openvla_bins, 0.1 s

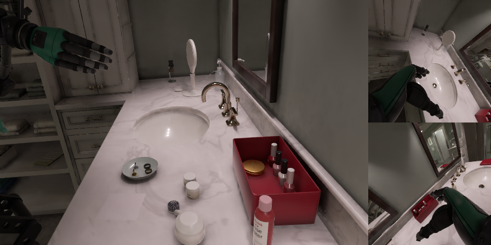R -197 -163 590, 78 17 60, 54 29 -79, 96, tips 15 -12 123, 21 106 124, 4 106 125, -13 107 122, -28 104 102. L -458 -261 1019, 86 49 -10, -18 11 -98, 96, tips 15 12 123, 21 -106 124, 4 -106 125, -13 -107 122, -28 -104 102. Camera 1387, -7 -91 -40

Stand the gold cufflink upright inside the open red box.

130 137 133 126 128 130 255 128 128 128 128 128 128 128 128 128 128 128 128 128 128 128 129 137 132 126 127 129 255 128 128 128 128 128 128 128 128 128 128 128 128 128 128 128
